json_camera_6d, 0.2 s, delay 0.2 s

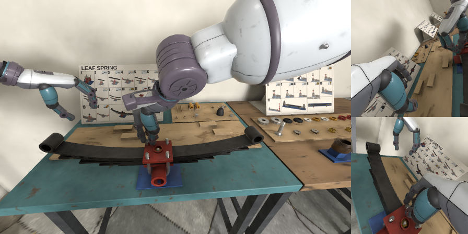R -82 65 420, -1 86 51, -62 -40 67, 1, tips 18 43 152, 35 70 155, 8 60 150. L -335 -26 482, 19 73 66, -69 57 -45, 57, tips 21 -19 153, 30 -97 155, 6 -96 155. Base. Head -4 31. Camera 395, 0 -86 -52
{"right": {"position": [-0.082, 0.065, 0.420], "rotation": [-0.787, 0.310, -0.534, -0.617, -0.405, 0.675], "gripper": 0.001, "thumb": [0.018, 0.043, 0.152], "index": [0.035, 0.070, 0.155], "middle": [0.008, 0.060, 0.150]}, "left": {"position": [-0.335, -0.026, 0.482], "rotation": [0.703, 0.367, -0.609, -0.686, 0.574, -0.447], "gripper": 0.057, "thumb": [0.021, -0.019, 0.153], "index": [0.030, -0.097, 0.155], "middle": [0.006, -0.096, 0.155]}, "base": [0.000, 0.000, 0.000], "head": [-0.070, 0.542]}

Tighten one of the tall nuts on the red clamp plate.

{"right": {"position": [-0.085, 0.067, 0.419], "rotation": [-0.908, 0.213, -0.360, -0.419, -0.472, 0.776], "gripper": 0.000, "thumb": [0.026, 0.072, 0.141], "index": [0.030, 0.052, 0.148], "middle": [0.008, 0.054, 0.148]}, "left": {"position": [-0.335, -0.026, 0.482], "rotation": [0.703, 0.366, -0.610, -0.686, 0.574, -0.446], "gripper": 0.057, "thumb": [0.021, -0.019, 0.153], "index": [0.030, -0.097, 0.155], "middle": [0.006, -0.096, 0.155]}, "base": [0.000, 0.000, 0.000], "head": [-0.069, 0.542]}
